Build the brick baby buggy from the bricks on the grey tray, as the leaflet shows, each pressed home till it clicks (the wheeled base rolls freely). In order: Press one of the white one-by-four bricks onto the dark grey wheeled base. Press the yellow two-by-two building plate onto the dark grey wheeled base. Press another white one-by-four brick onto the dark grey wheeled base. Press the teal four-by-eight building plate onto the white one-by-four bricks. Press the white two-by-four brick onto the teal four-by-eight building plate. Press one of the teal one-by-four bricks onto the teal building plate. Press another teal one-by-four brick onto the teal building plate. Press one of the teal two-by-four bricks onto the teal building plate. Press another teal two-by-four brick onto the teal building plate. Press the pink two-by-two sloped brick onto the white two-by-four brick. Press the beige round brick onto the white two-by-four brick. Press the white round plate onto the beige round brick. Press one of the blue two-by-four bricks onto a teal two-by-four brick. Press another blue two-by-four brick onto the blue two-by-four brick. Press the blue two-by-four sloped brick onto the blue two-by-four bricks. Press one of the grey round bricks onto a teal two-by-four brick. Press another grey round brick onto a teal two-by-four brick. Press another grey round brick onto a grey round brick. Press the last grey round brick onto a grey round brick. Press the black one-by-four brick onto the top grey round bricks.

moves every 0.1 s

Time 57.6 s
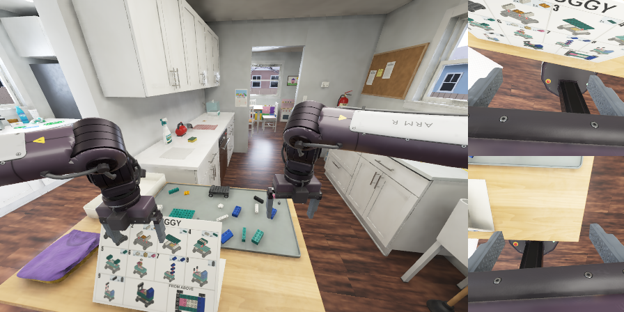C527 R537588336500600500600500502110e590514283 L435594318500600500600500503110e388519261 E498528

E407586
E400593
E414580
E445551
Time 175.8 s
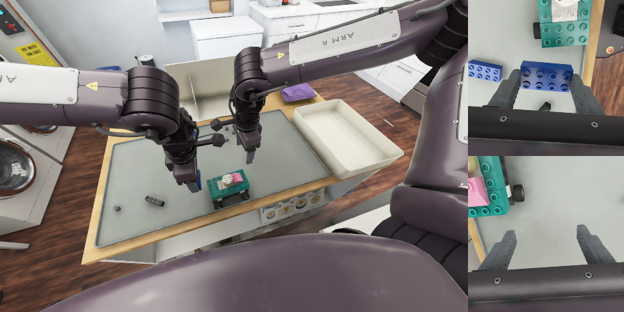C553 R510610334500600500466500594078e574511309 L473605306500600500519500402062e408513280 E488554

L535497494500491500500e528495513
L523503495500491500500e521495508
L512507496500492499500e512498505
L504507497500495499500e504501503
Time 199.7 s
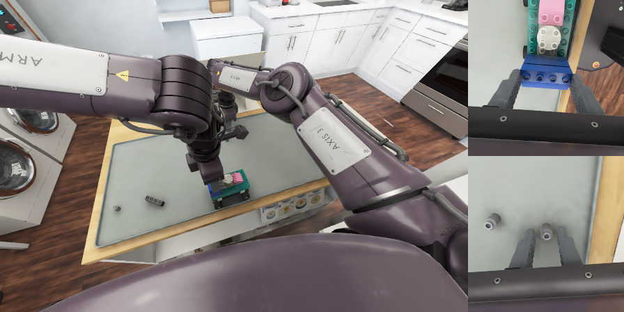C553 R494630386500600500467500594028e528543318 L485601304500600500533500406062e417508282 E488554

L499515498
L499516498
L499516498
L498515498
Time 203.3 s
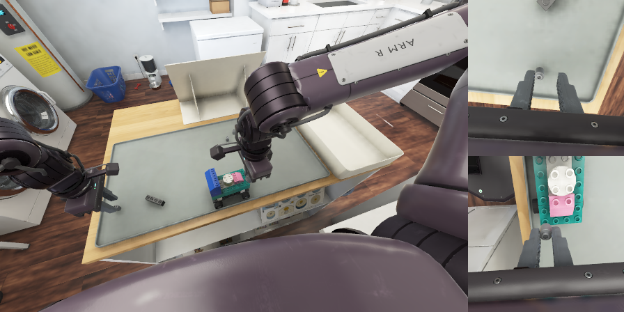C553 R512605307500600501467500594014e583511306 L406620292500600500533500406028e371533231 E488554

R502511497 L486507499
R502506499 L496501500
hold
R501500499 L501498499500500500500
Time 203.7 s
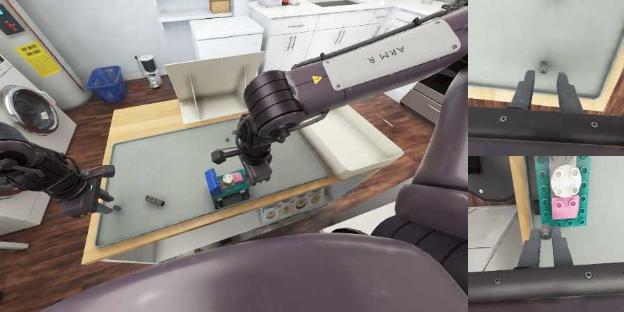C553 R512608307500600500467500594014e582512307 L403622292500600500533500406028e370535229 E488554

hold
hold
hold
hold
R501500501 L502499499
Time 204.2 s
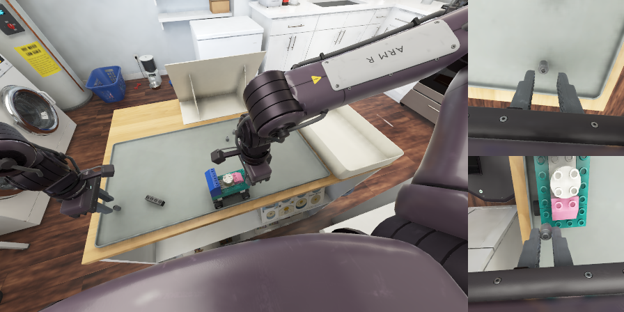C553 R512608307500600500467500594014e582512307 L403621292500600500533500406028e370536229 E488554

L502499500
hold
hold
hold
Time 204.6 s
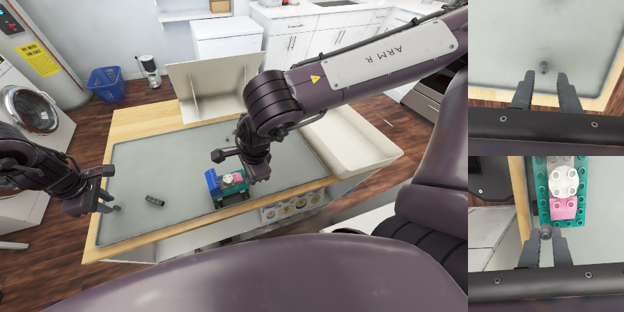C553 R512608307500600500467500594014e582512307 L404621292500600500533500406028e370535229 E488554

R501502499 L500509501e499507505
R501504499 L498519502
R500505499 L499520501
R500505498 L500514500
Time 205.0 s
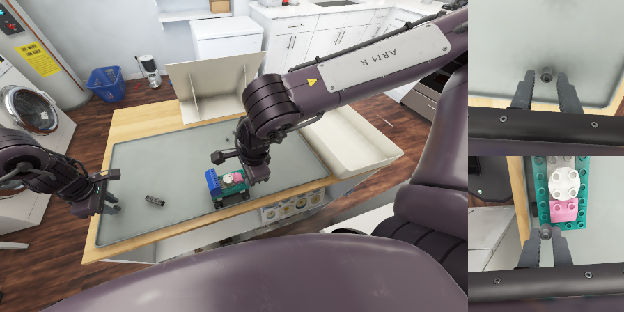C553 R512610307500600500467500594014e582513308 L403629293500600500533500406028e370538231 E488554

R501505498 L501507499
R502506498
hold
R503506499
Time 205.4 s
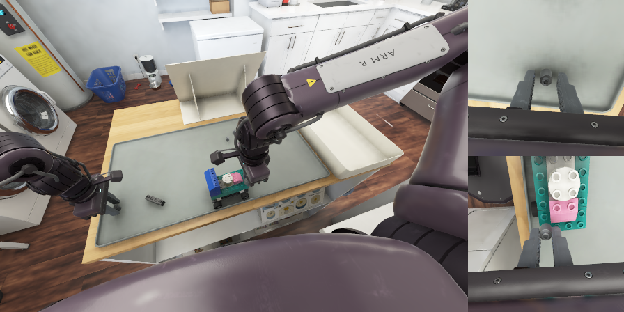C553 R511610307499600500467499594014e582513309 L403630293500600500533500406028e370538232 E488554

hold
hold
hold
R503502499 L501499500500500500472
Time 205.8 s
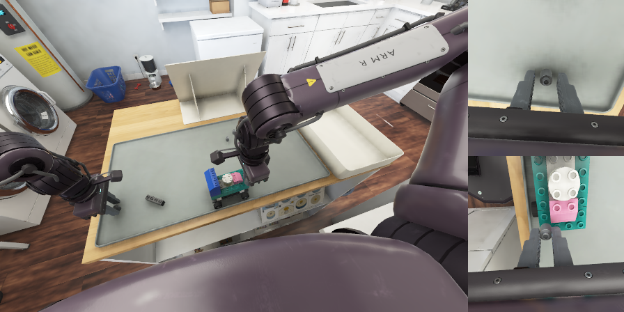C553 R512610307499600500467500594014e582513309 L403630293500600500533500406028e370538232 E488554

R503498499
R502498498
R502499497
R501502497 L501499498
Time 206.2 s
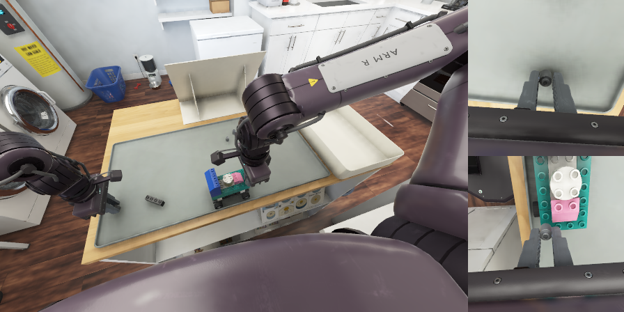C553 R512609307500600500467500594014e582513308 L403630293500600500533500406017e370538231 E488554

R501504499
R501505500
R502506500
R502507500
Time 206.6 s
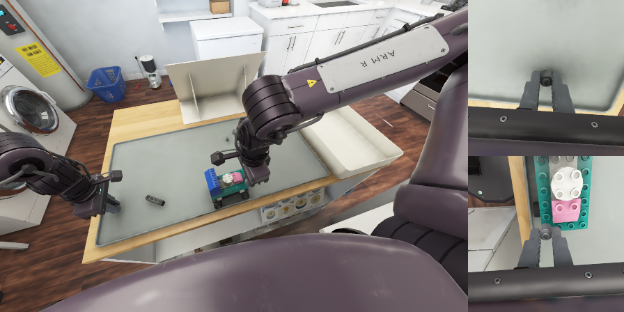C553 R512610307499600500467499594014e582514309 L403630293500600500533500406014e370538232 E488554

hold
hold
hold
hold
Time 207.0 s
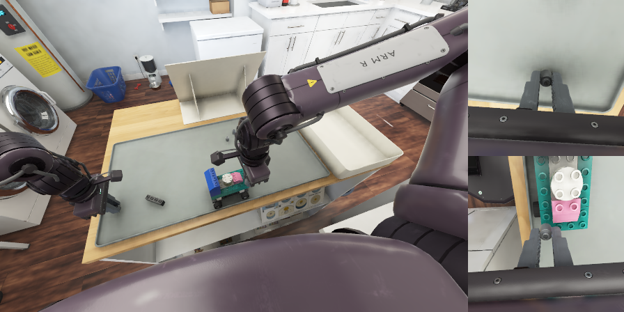C553 R512610307499600500467500594014e582514309 L403630294500600500533500406014e370538232 E488554

hold
R503502500
R503499500
R501498501
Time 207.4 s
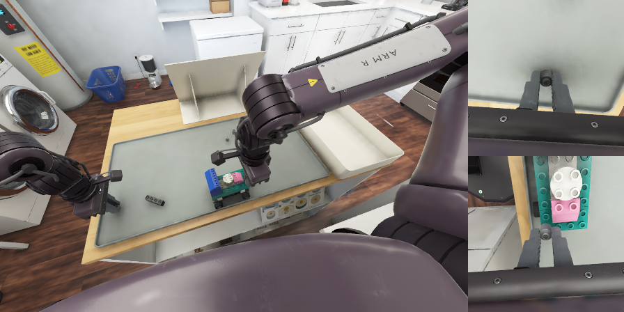C553 R512609307500600500467500594014e582513308 L403630293500600500533500406014e370538231 E488554

hold
R500501499
R501504499
R501505500
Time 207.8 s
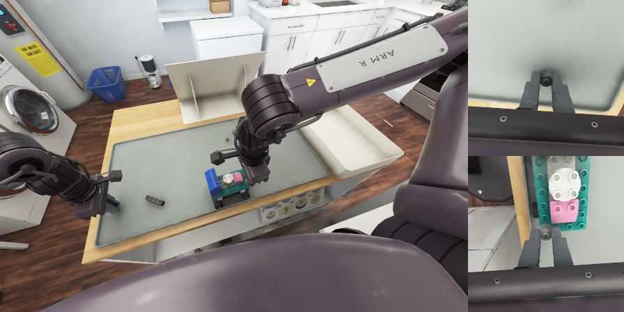C553 R512610307500600500467500594014e581514309 L403630293500600500533500406014e370538232 E488554

R501506500
R501506500
hold
hold
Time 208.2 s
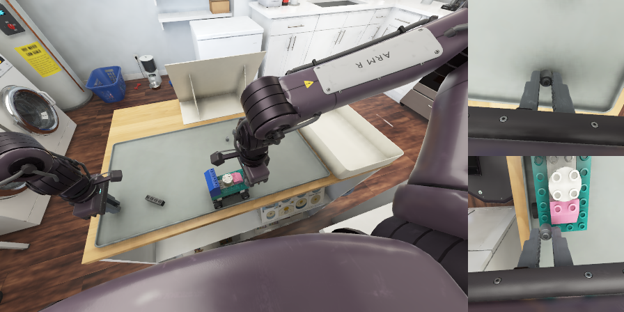C553 R512611307500600500467500594014e581514309 L403630293500600500533500406014e370538232 E488554

R502505499
R502506499
R503504500
R503502500500500500515
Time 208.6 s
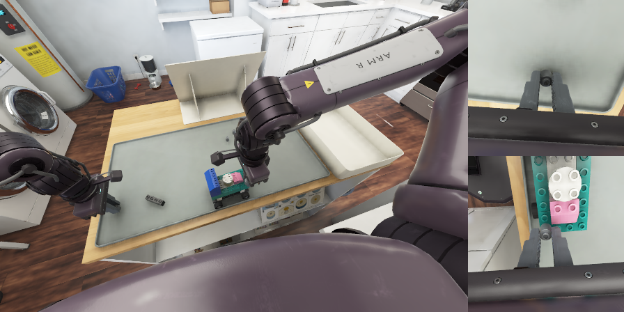C553 R512611307500600500467500594014e581514309 L403630293500600500533500406014e370538232 E488554

R502502499500500500514
hold
hold
hold
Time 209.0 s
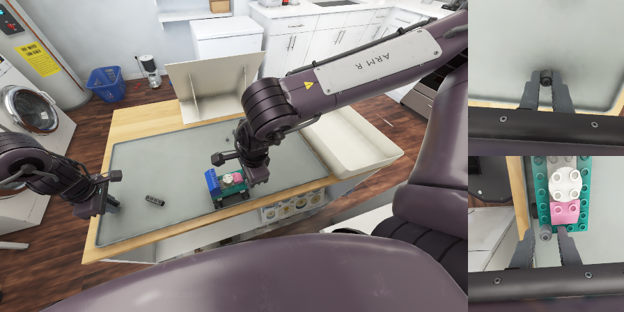C553 R512611307500600500467500594028e581515309 L403630293500600500533500406014e370538231 E488554

R501499499
R501497499
R502486500e502491494
R501474502 Le500503502
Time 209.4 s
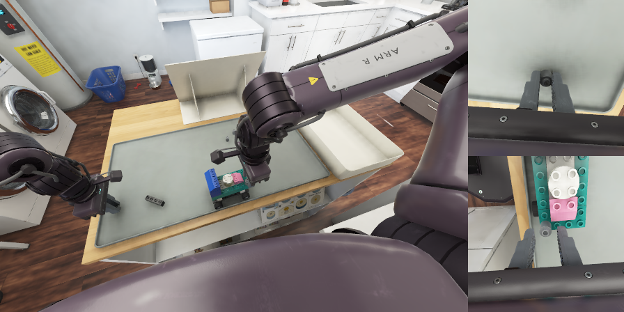C553 R512607307500600500467500594028e582513308 L403630293500600500533500406014e370538231 E488554

R497468513
R494470526
R490487537
R488506544e478501511
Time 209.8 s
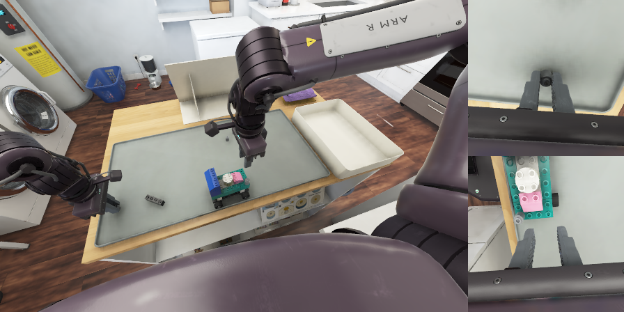C553 R508598320500600500467500594028e581509306 L403630293500600500533500406014e370539231 E488554

R488518546e475505514
R489521544
R489522543
R490521544
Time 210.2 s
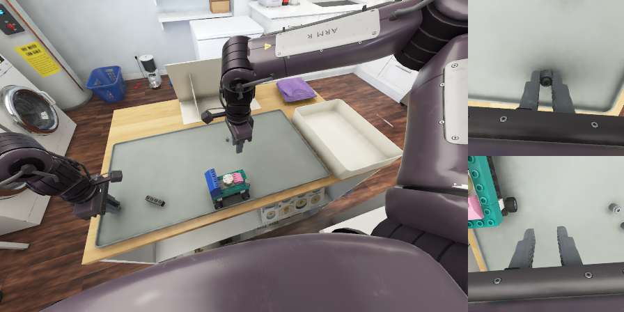C553 R503608340500600499467501594028e570513312 L403630293500600500533500406014e370539231 E488554

R489521544
R488521544e466514511
R488520543
R488519541
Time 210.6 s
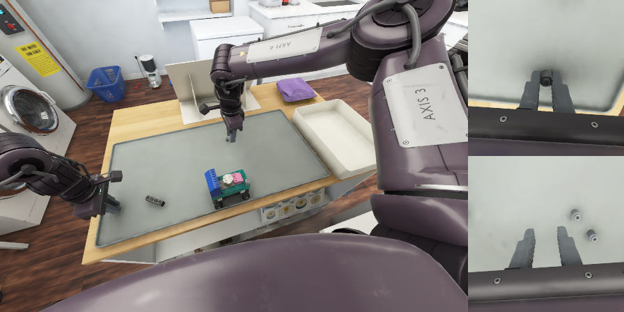C553 R498617360500600499467501594028e557519317 L403630293500600500533500406014e370539231 E488554

R491516534501499500500
R494512526
R497507513
hold
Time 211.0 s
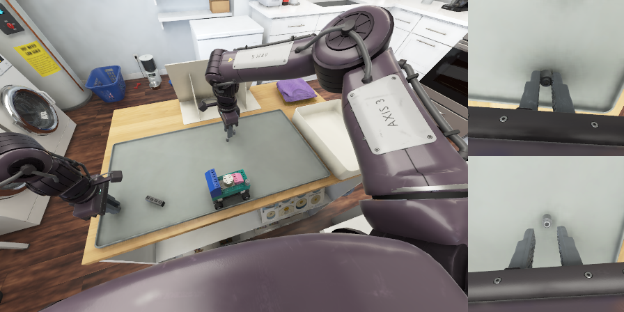C553 R495621369500600499466501594028e547525319 L403630293500600500533500406014e370539230 E488554

R502499499
hold
R501501499
R500511500
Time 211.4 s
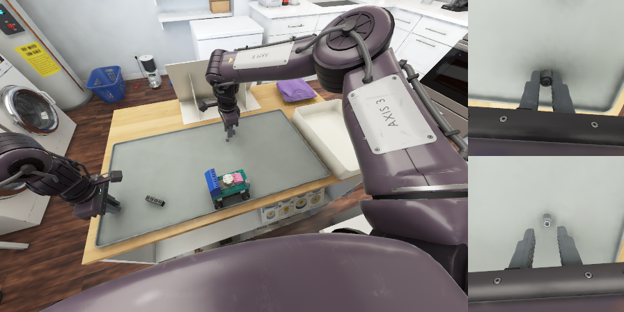C553 R495622369500600500466500594028e547526319 L403630293500600500533500406014e370539231 E488554

R499520500
R499520500e496521505
R500515499e498521505
R502508499e499511502
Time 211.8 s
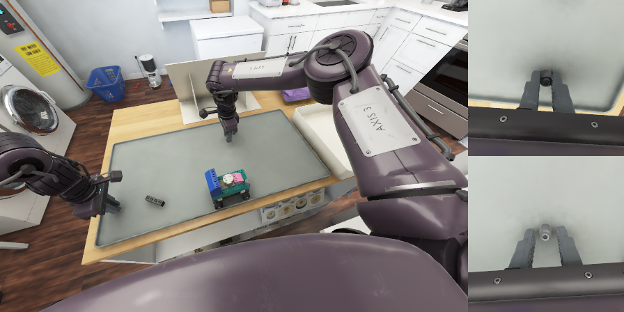C553 R494630369500600500466500594028e546533320 L403630293500600500533500406014e370539231 E488554

R502502499
hold
R501499498500500500472
R501499499
hold
